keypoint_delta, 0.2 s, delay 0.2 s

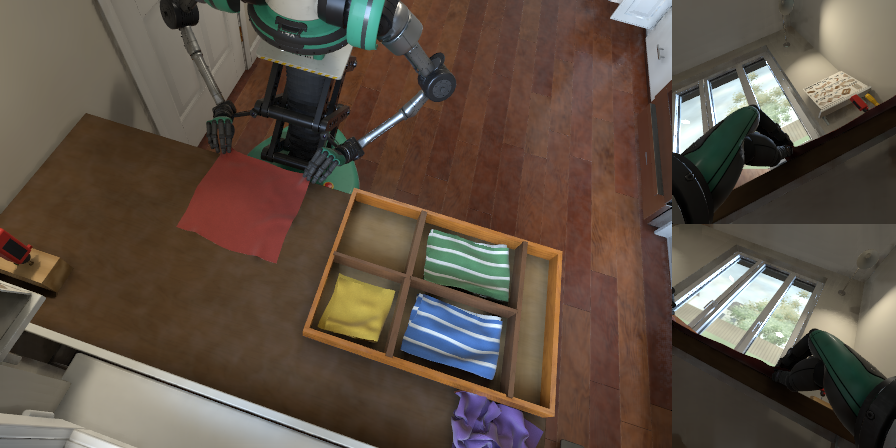R -263 1018 794, 13 24 -96, 4 -97 -23, 0, tips 18 37 126, 21 49 125, 5 47 125, -13 47 122, -27 48 110. L -13 1014 707, -62 22 -75, 14 97 17, 0, tips 14 -42 125, 20 -49 125, 4 -50 126, -13 -47 122, -28 -49 109. Base. Camera 1764, 6 88 47, 100 -7 0

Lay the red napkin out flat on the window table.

R498490489500498499500498499t500523492i499490496m499495498r500500500l500500500 L499491498501505500501505499t504470485i499516492m501510494r500500500l500500500 B500500501
